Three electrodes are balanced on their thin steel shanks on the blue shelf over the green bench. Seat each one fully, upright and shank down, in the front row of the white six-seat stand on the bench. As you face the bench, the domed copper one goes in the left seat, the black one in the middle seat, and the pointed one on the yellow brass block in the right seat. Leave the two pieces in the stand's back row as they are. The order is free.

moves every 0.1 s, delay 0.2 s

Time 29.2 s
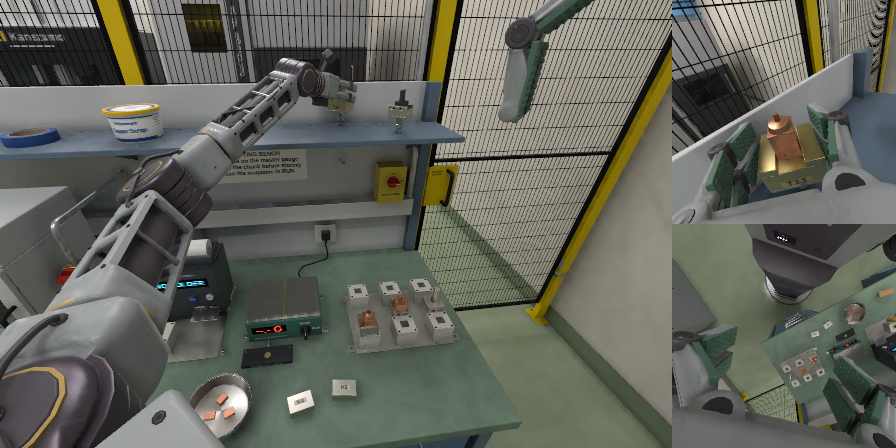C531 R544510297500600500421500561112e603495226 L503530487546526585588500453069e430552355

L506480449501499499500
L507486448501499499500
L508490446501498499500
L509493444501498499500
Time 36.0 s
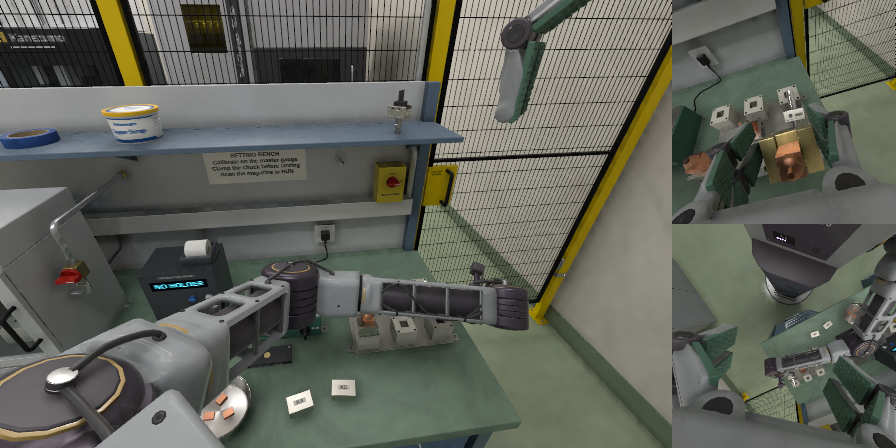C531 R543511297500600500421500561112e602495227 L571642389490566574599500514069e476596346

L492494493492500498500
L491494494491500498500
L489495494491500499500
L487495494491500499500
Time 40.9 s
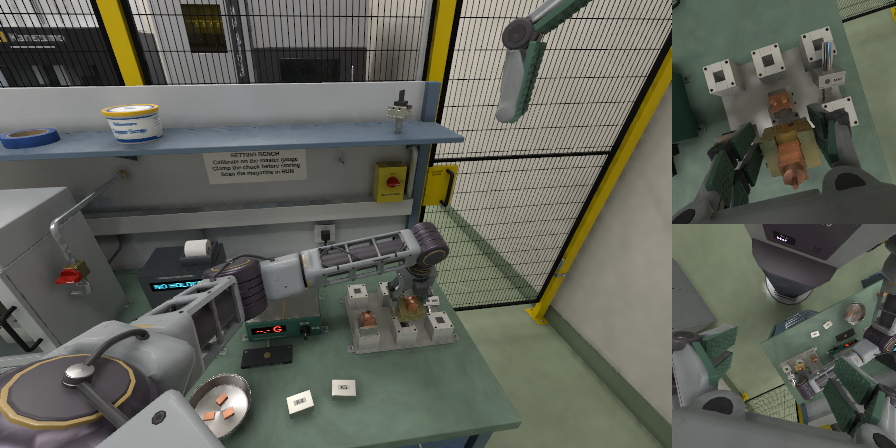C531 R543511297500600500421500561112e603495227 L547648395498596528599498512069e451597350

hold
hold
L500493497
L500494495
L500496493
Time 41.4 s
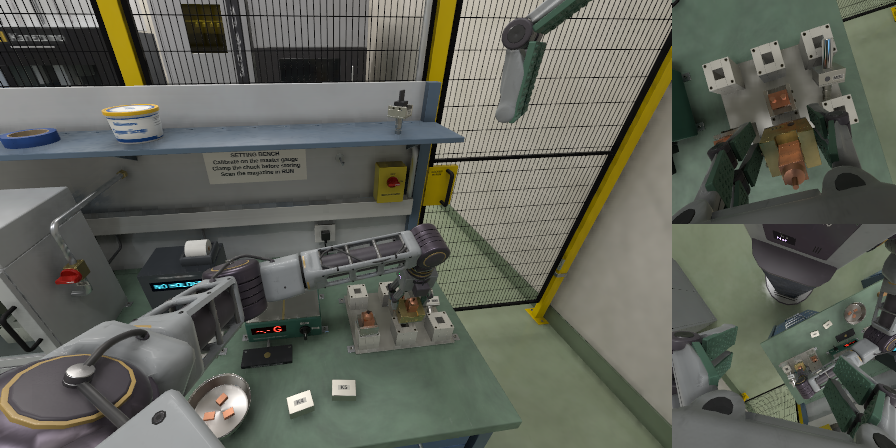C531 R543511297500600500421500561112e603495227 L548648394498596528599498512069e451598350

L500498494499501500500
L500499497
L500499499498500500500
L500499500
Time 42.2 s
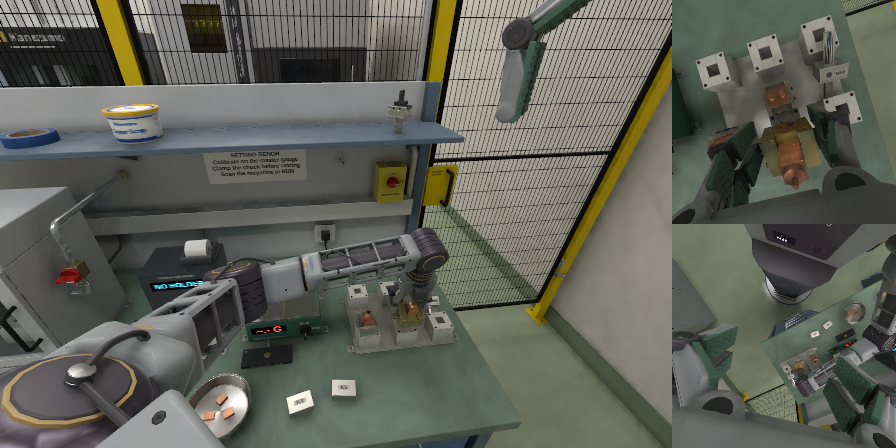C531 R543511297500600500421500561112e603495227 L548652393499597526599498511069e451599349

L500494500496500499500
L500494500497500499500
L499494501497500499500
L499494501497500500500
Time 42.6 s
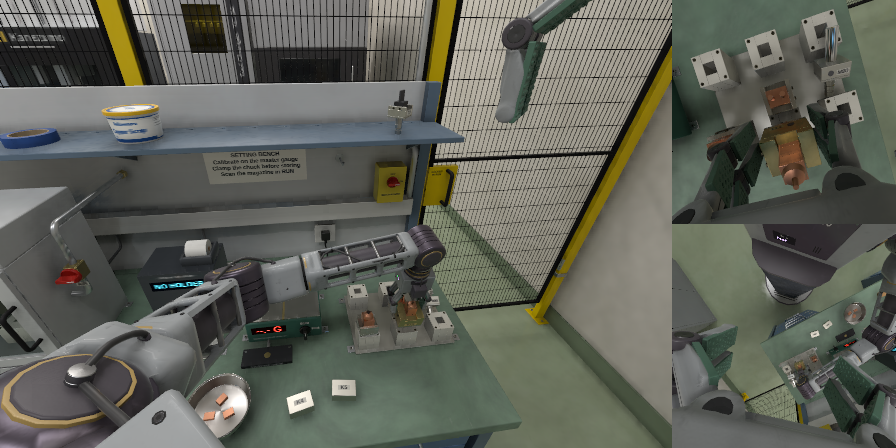C531 R543511297500600500421500561112e603495227 L547652394499598521599498512069e452599349

L500494500496500500500
L500494500497500500500
L500494500497500499500
L499494501497499499500
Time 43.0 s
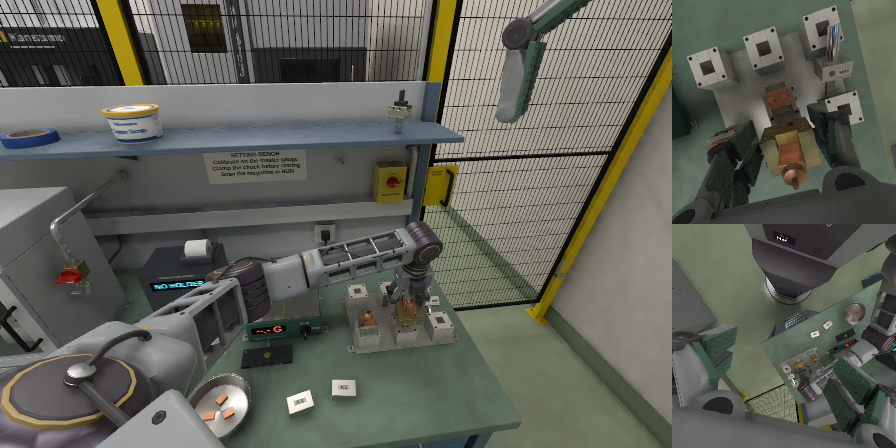C531 R543511297500600500421500561112e603495227 L547653396499599517599499512069e453598349

L499495501497500499500
L500494501497500499500
L500494501497500499500
L500494501497500500500
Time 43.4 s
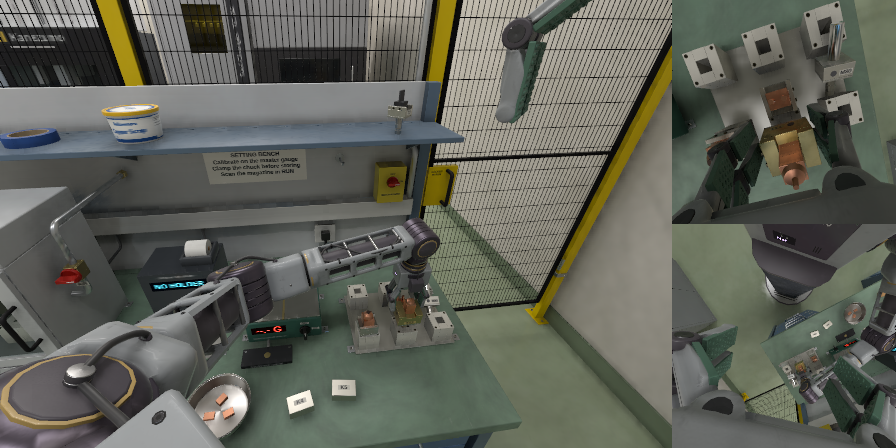C531 R543511297500600500421500561112e603495227 L547653397500599513599498512069e454598349

L499495501497500500500
L499496501498500499500
L499498500498500499500
L499499499
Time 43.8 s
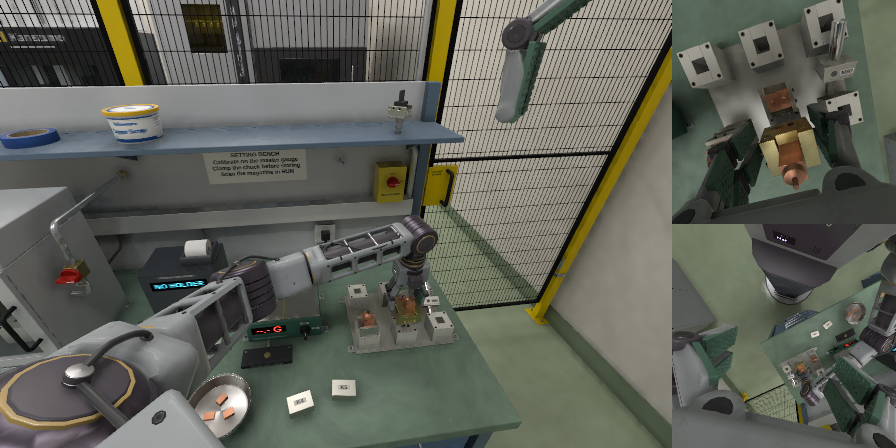C531 R543511297500600500421500561112e603495227 L547654398500600507599499512069e455598349

L499499499499500500500
L500499499
L500499499
L500499499
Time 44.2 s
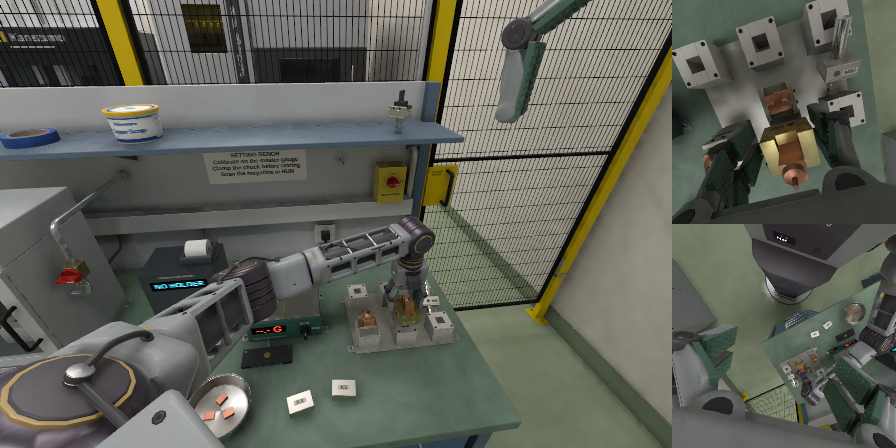C531 R543511297500600500421500561112e603495227 L547656399501600506599498512069e456598349

L499499499499500500500
L499499499
L500499499
L500499499
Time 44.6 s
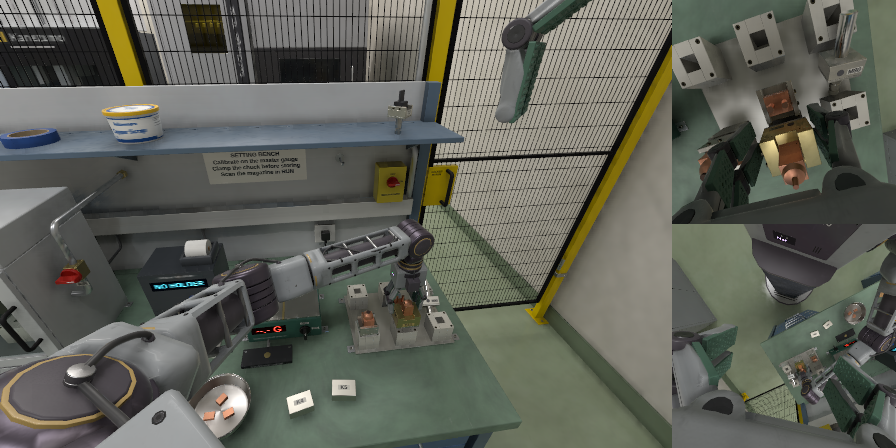C531 R543511297500600500421500561112e603495227 L547658399501600504599499512069e456599349

L499499499
L499499499499500500500
L499499499
L500499499
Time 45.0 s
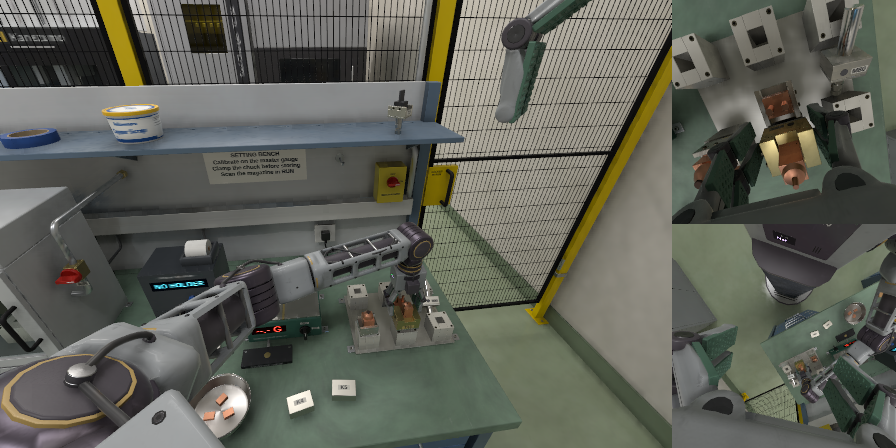C531 R543511297500600500421500561112e603495227 L547661399501600504599499512069e457600348

L500500499499499499500
L499501498
L500500498500500499500
L500494498500500500500
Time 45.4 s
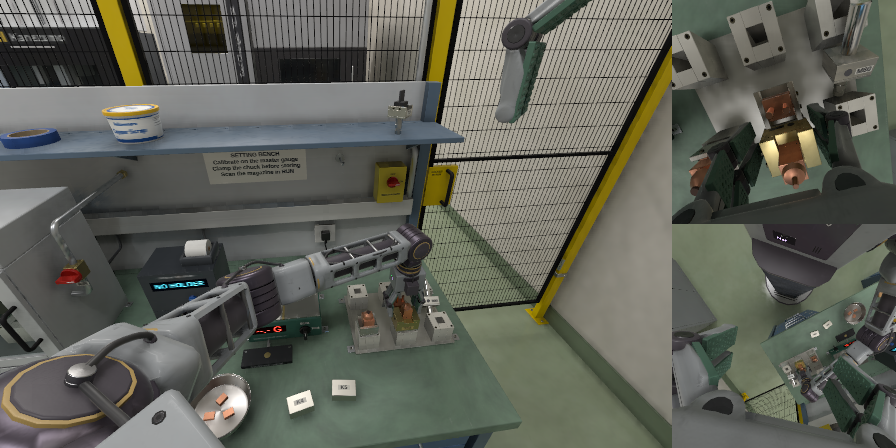C531 R543511297500600500421500561112e603495227 L547662400501600502599499512069e458600348

L500494497
hold
hold
hold
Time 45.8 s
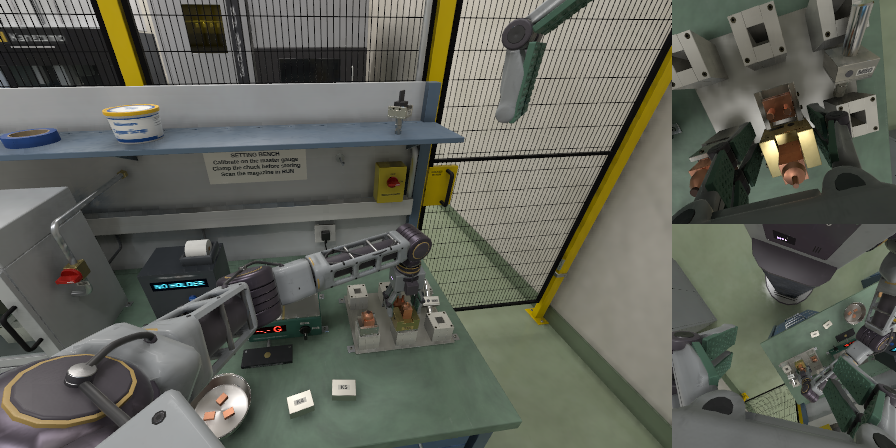C531 R543511297500600500421500561112e603495227 L547662400501600503599499513069e458600348

hold
L500498497501500500520
hold
hold
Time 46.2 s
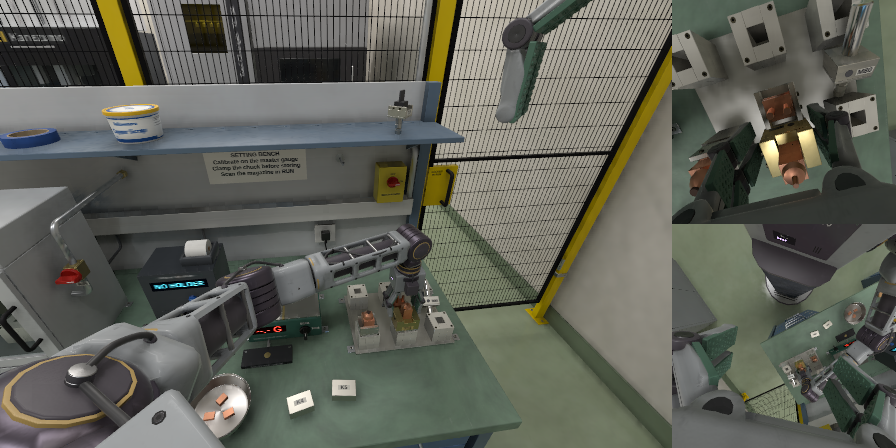C531 R543511297500600500421500561112e603495227 L547662399501600503599499513069e458600348

hold
hold
hold
L500495499
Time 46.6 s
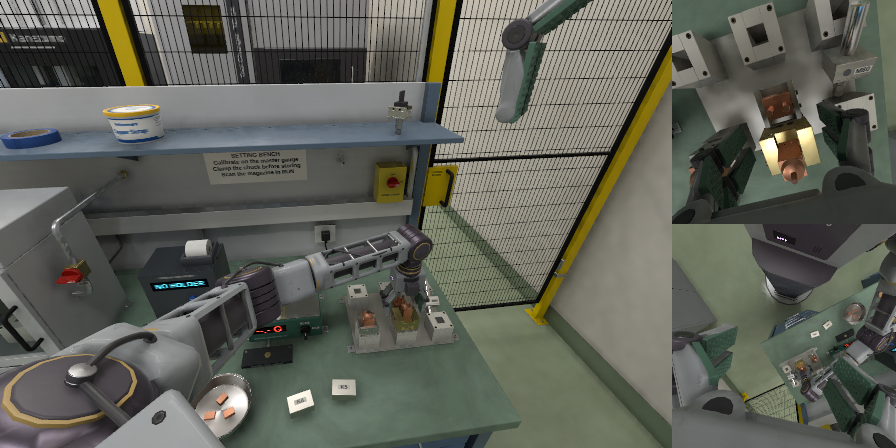C531 R543511297500600500421500561112e603495227 L547662400501600504599499513089e458600349

L500485498
L500474498
L499464498
L501458499501500500503
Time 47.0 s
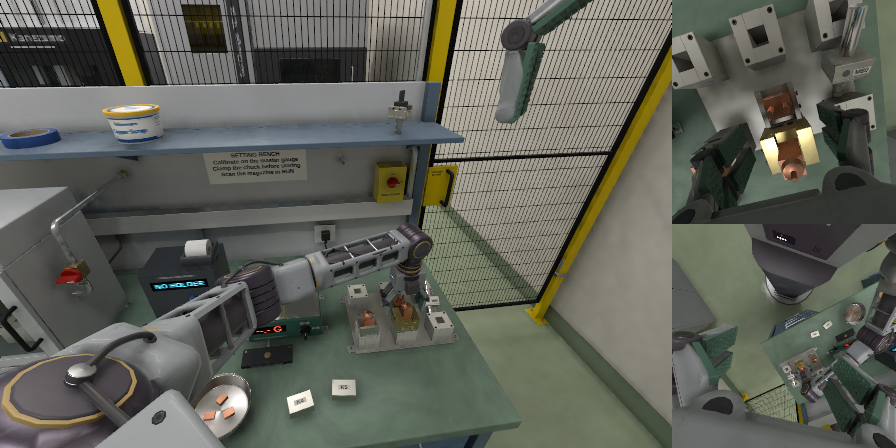C531 R543511297500600500421500561112e603495227 L547660400501600504599499513089e458600349

L505457501502500500503
L510461505505500501488
L518469510510500502500
L524478513513500503486
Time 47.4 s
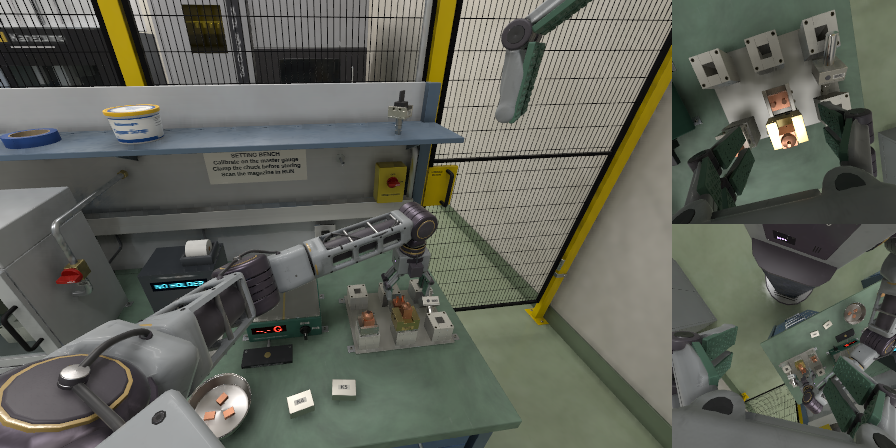C531 R543511297500600500421500561112e603495227 L548644400501600505599498513092e457595351

L526486515515500503500
L526490516516500503491
L526492516516500503500
L526493515516500502491
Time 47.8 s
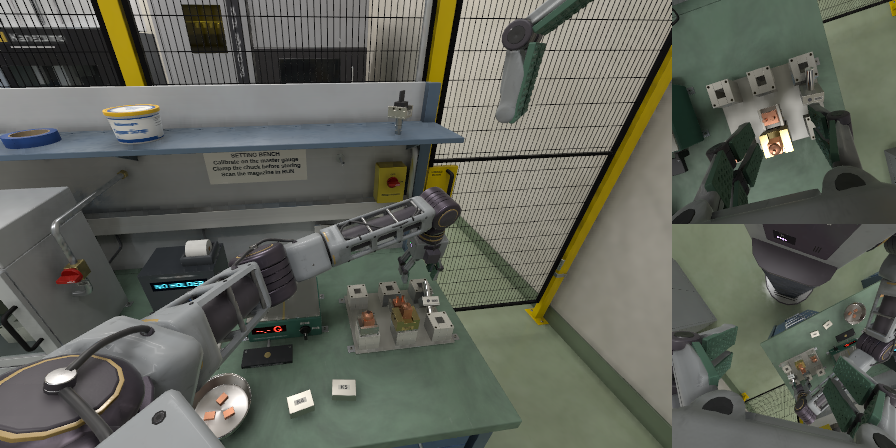C531 R543511297500600500421500561112e603495227 L557635406498597522599500512070e466590352

L525493515516500502500
L522494513514500502496
L517495509511500502500
L511497505508500501500
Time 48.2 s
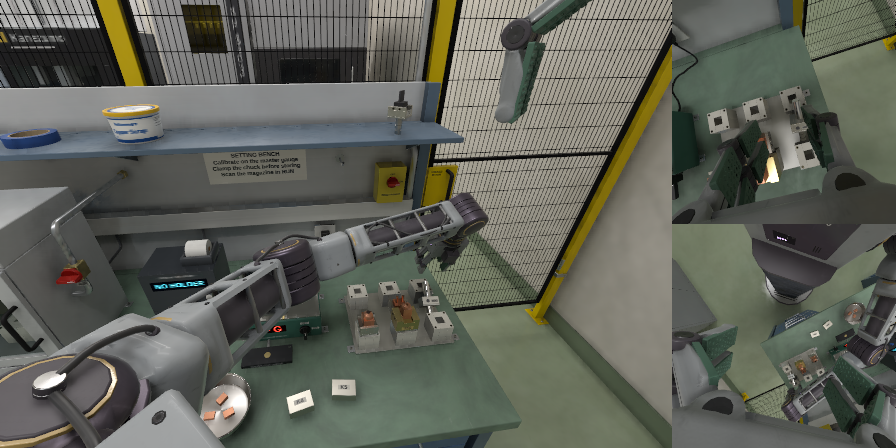C531 R543511297500600500421500561112e602495227 L568632414494590544599501513055e478586350

L505498502
hold
hold
hold
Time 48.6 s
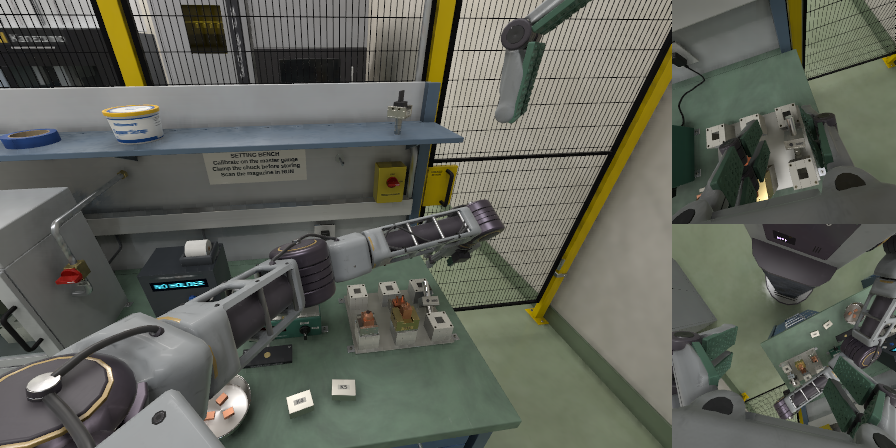C531 R543511297500600500421500561112e602495227 L573631417492584553599502513052e484585349

hold
hold
L498499499
hold
hold
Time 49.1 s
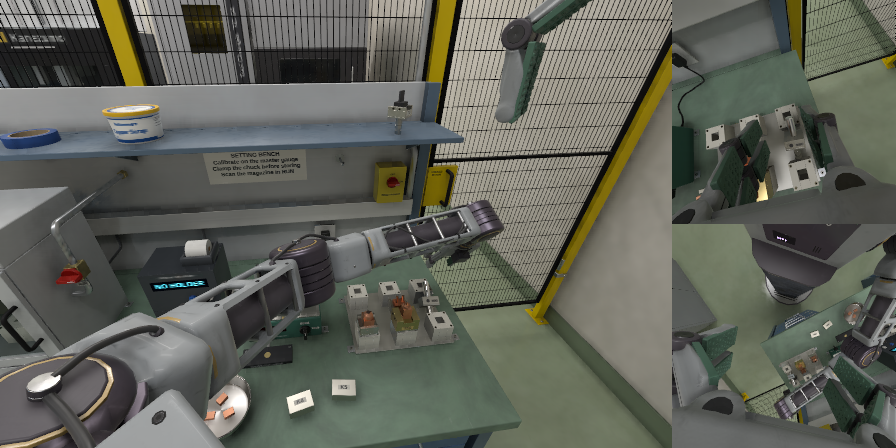C531 R543511297500600500421500561112e603495227 L573631417492584554599501513052e484585349

hold
R500500498 L499500498
R500505498e500507502 L499504498e504504499
R500512498e500515502 L499511498e504511499
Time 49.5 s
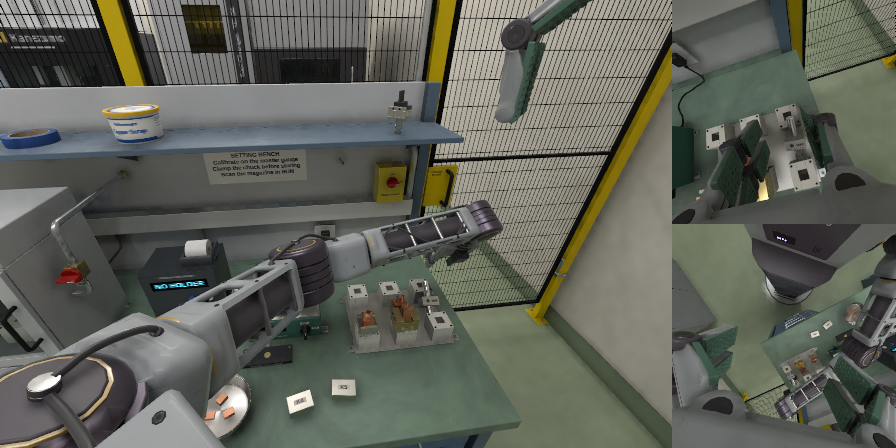C531 R543511297500600500421500561112e603495227 L573631417492584554599501513052e483585349

R500520498e501523503 L499520499e504519499
R500524499e502526503 L500525499e505523498
R500525499e502525502 L500524499e505524498
R499521498e500523502 L500520498e504522498
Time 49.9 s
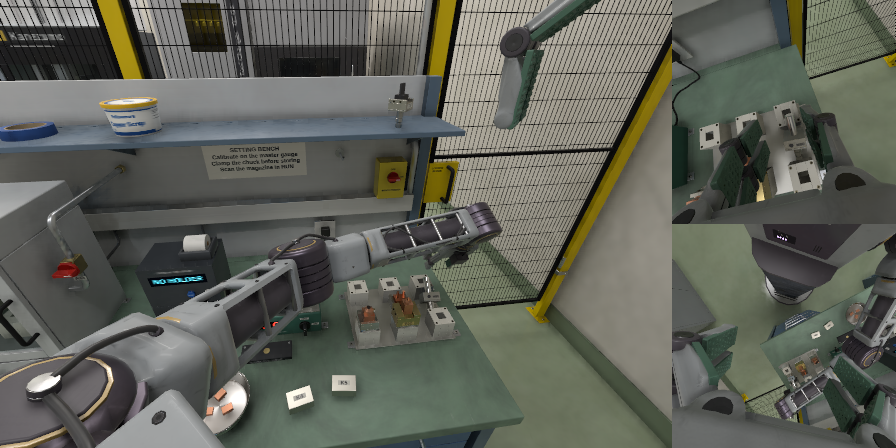C531 R543512297500600500421500561112e603494227 L573633418492584554599501513052e483583349

R499518497e500522502 L499517498e504520499
R499518498e500522503 L499517498e504520499
R499519498e500522503 L499517499e505520498
R500519498e500522502 L500518499e505520498
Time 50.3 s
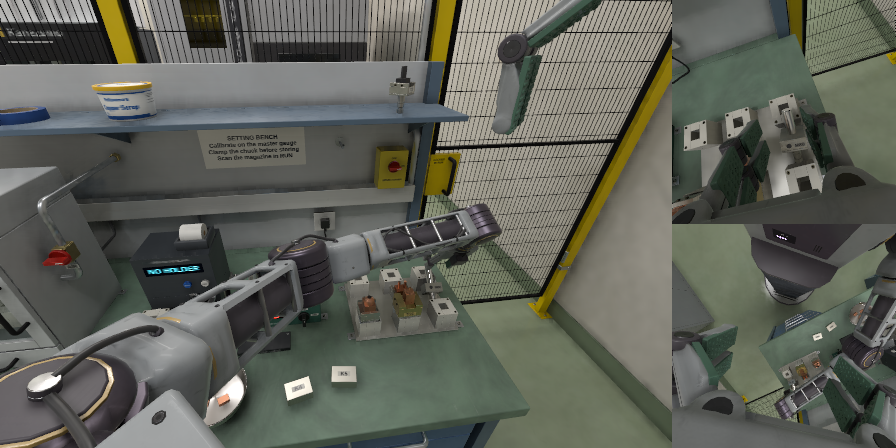C531 R543512297500600500421500561112e603495227 L573633417492584554599501513052e483584349

R500515499e498521502 L500515499e504518499
R500507499e497515503 L500507498e504513499
hold
hold
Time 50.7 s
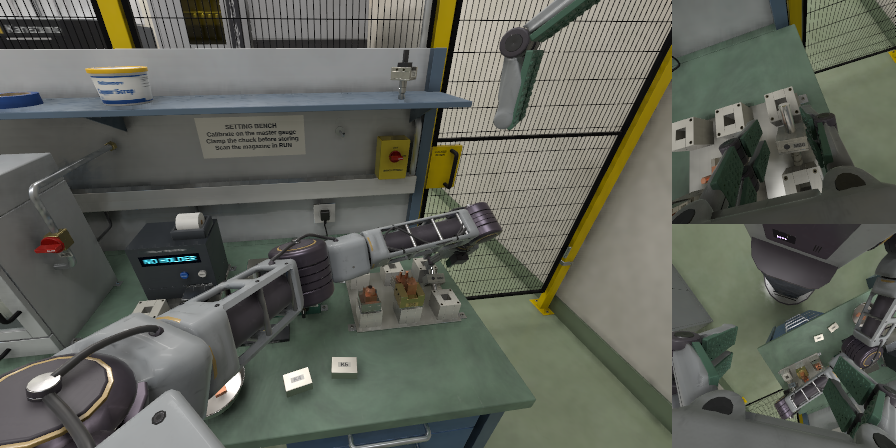C531 R543511298500600500421500561112e603494227 L573632417492584554599501513052e483584349

hold
hold
L500501500500500500496
L500505506498501501500
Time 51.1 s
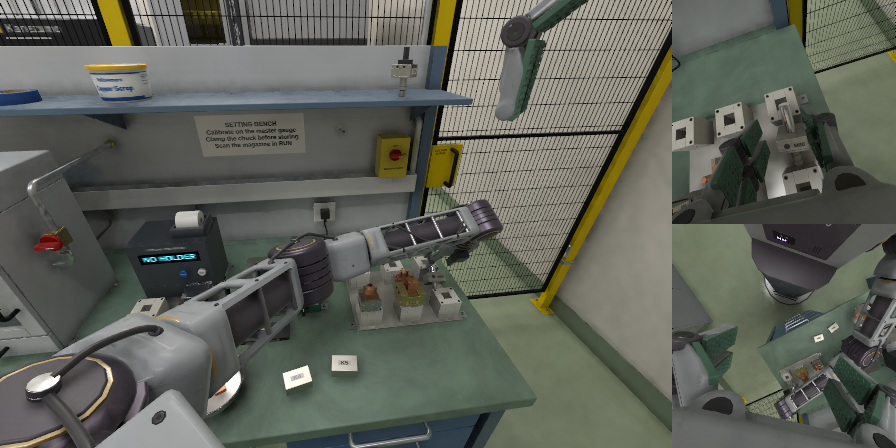C531 R543510297500600500421500561112e602495228 L573631417492584554599501513052e483584349

L501510511496502502493
L501513513495502502500
L501514513496502501496
L500513510498501500500
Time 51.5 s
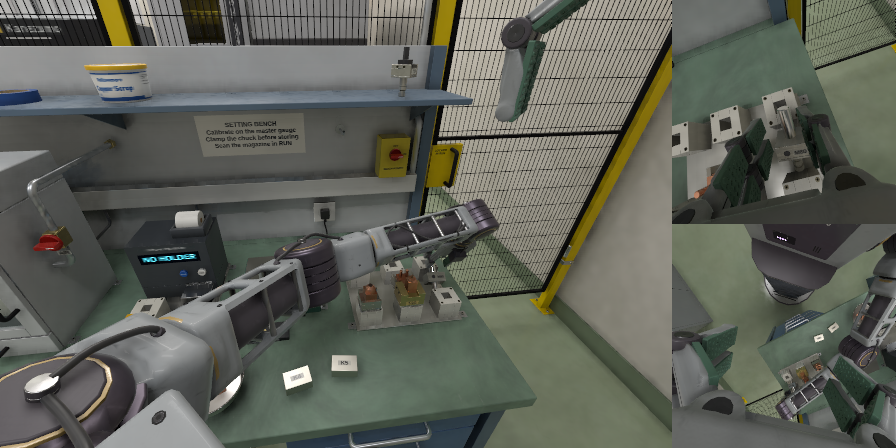C531 R543510298500600500421500561112e603495227 L573635421491586550599504511042e486584348

L499512507499500500497
L498511505
L498509504
L498506501
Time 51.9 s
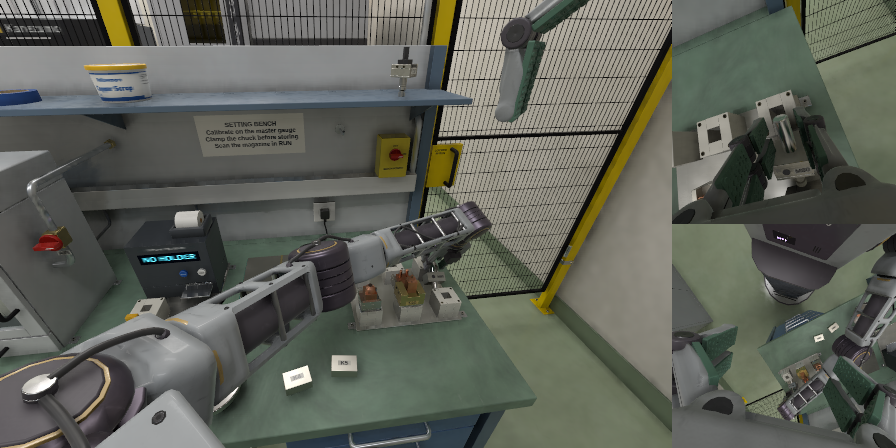C531 R543510297500600500421500561112e602495227 L573641426491588547599505510036e493583345

hold
hold
L499497498501500500464
hold
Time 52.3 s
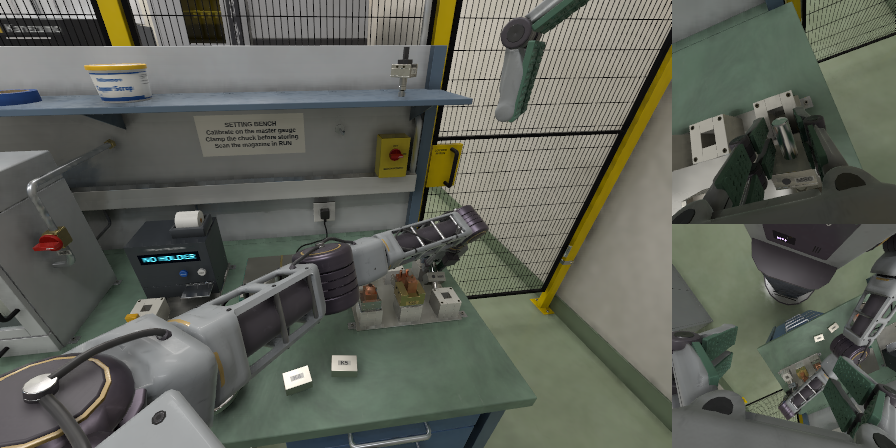C531 R543510297500600500421500561112e602495227 L573644427491588547599505510036e494583344

L499498498500500500500
hold
hold
hold
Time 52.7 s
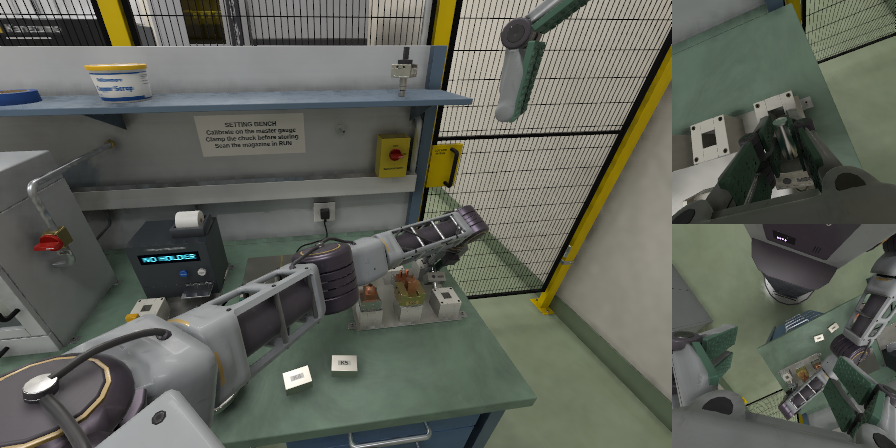C531 R543510297500600500421500561112e602495227 L573643427491588547599505510020e494583344

L499498498501500500500
L499497497503500500500
L499496496504500500500
L500495496504500500500
L500495496504500500500
L500495496504500500500
